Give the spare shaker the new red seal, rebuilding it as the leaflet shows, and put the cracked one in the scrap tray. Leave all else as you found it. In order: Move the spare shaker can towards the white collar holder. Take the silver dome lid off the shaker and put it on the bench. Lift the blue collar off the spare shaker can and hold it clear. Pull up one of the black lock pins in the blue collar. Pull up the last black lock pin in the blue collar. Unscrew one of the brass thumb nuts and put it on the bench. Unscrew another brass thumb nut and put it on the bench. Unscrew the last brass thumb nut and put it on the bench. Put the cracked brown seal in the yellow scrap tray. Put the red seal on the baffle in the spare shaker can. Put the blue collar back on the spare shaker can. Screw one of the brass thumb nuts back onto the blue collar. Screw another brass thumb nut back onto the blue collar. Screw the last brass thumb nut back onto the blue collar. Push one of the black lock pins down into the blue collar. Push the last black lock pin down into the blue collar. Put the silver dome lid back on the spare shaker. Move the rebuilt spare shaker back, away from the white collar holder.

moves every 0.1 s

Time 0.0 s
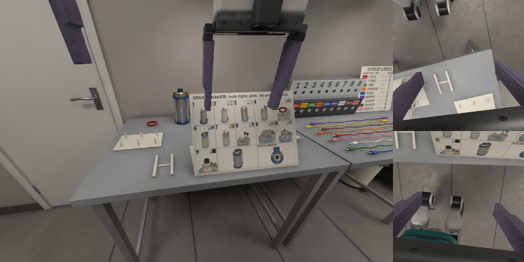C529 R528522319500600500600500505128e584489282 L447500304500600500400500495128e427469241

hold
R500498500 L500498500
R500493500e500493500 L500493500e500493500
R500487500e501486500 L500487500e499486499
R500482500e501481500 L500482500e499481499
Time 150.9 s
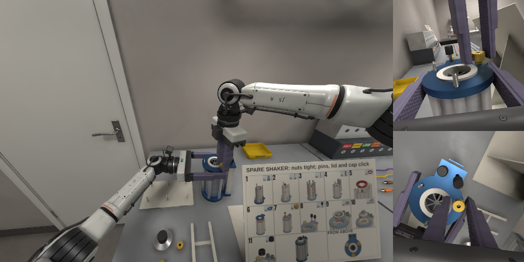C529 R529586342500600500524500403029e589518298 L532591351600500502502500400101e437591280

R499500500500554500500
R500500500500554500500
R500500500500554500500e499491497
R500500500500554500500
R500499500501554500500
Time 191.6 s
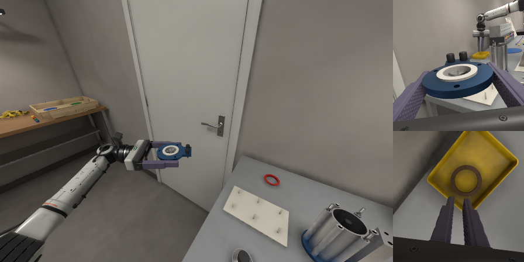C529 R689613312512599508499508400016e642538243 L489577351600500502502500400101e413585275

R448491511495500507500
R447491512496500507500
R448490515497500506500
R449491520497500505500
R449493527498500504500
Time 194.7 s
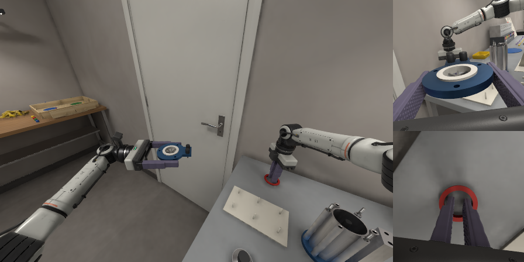C529 R598630366500600500498500400016e605543294 L489577351600500502502500400101e413585275

hold
R500500500
hold
hold
hold
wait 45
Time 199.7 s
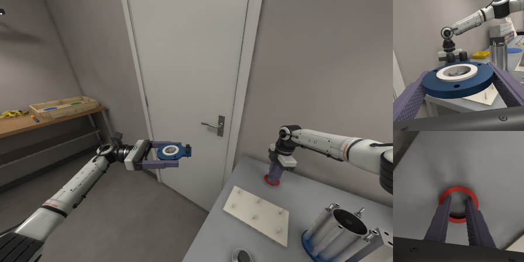C529 R598631366500600500498500400026e605544294 L489577351600500502502500400101e413585275

R500495500
R500488498500501500500
R501476492500503500500
R502465485500504500500
R502455478500506500500
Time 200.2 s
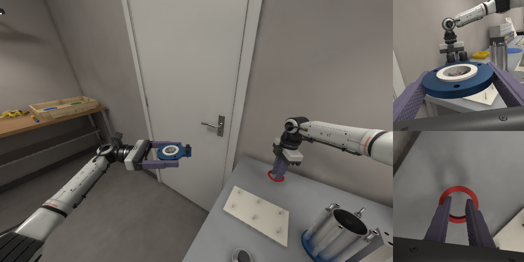C529 R598618362500600501493501400026e611537290 L489577351600500502502500400101e413585275

R502451471499509501500
R503450466499510501500e527472471
R503451463499509500500
R503453460499509500500
R504455458499510500500
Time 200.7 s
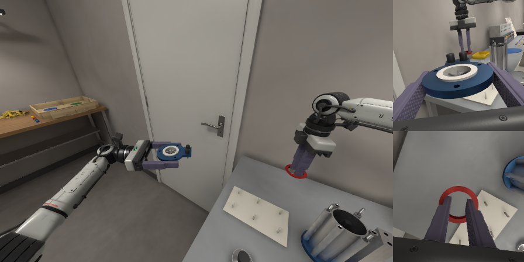C529 R600592342500600501475501403026e626524274 L489578351600500502502500400101e413585275

R504459455499510500500
R504464451498510501500
R505471447498510501500
R505479445499509500500
R505491445499509500500
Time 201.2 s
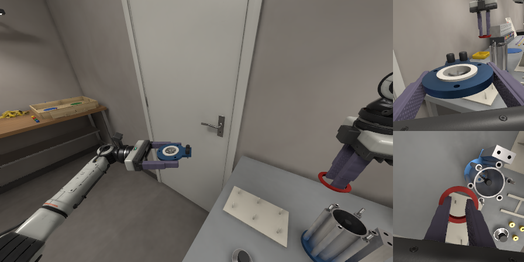C529 R603575314500600502458502409026e638526253 L489578351600500502502500400101e413585275

R504502449498509500500
R503508463498506500500
R502509477498504500500
R501506489
hold
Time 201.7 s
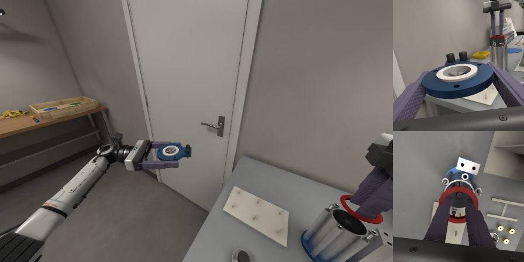C529 R604579300500600501450501413026e643535240 L489578351600500502502500400101e413585275

R500500499
hold
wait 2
R500500501
L501499500 B500500498
R499500501 L502499500 B500500497
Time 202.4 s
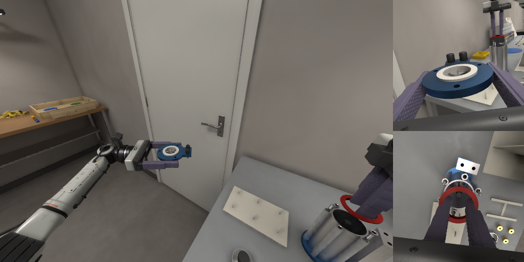C529 R604579300500600500450500413026e643535240 L489578351600500502502500400101e413585275

R499500501 L503499500500501500500 B499500496
R498500503500499500500 L502500500 B499500495
R498500503 L502500500 B499500494
R497500504500499500500 L502500500 B499500493
R496500505 L502499500 B499500492
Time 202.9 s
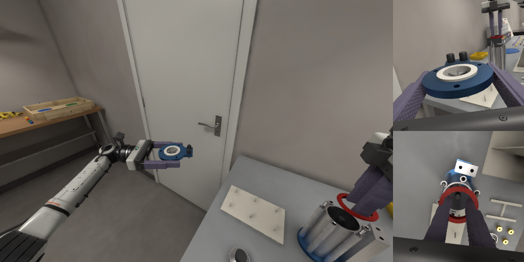C529 R603579301500600500451500413026e642534242 L491578351600500501501500400101e414585276

R495500506500499501500 L503499500500501500500 B499500491
R495500507500498501500 B499500490
R495500507500498500500e498491505 L502500500 B499500489
R493500507500498500500e497490507 L502499500 B499500488
R492499508501498500500 L503499500 B499500487
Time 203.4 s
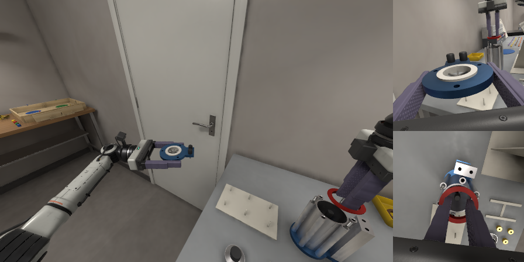C529 R600579305500600500454499411026e641530246 L492578351600500500500500400101e415585277

R492500509500497500500 B498500487
R492500510500497500500 L502499500500501500500 B498500486
R491499510500498500500 L501499500 B498500485
R491499511501497500500 L502500500 B498500484
R490500511501497500500 B498500484
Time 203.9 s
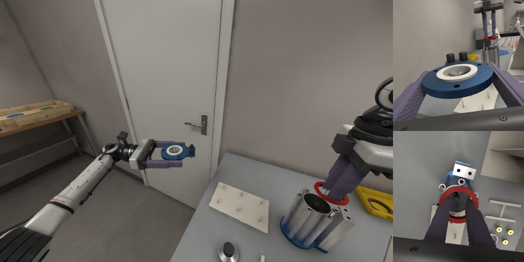C529 R595579311500600500459500409026e639526252 L493578351600500499499500400101e416584278

R489500511500497500500 B498500484
R488500512500497500500 L500499500 B498500484
R488500512500497500500 B498500483
R488500511500496500500 L501499500 B498500483
R488500511501496501500 B498500483
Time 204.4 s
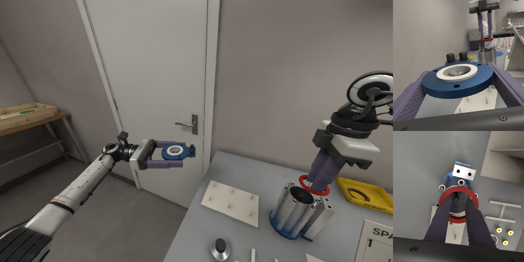C529 R588579317500600499465500406026e634522259 L493578351600500499499500400101e416584278

R487500511501497501500 B498500482
R487500512500497500500 L501500500 B498500482
R487500512500496500500 B498500483
R486500511500496500500 L499500500 B498500483
R486499511500497500500 B498500483
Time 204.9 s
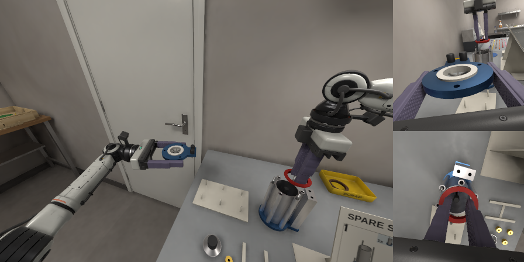C529 R581579323500600499472499404026e629519267 L494578351600500499499500400101e416584278

R486499511500497500500 B498500483
R486500510501497500500 B498500484
R487500510501497500500 L499499500 B498500484
R487500510500496500500e490494510 B498500484
R487500509500496500500e489493510 B498500485
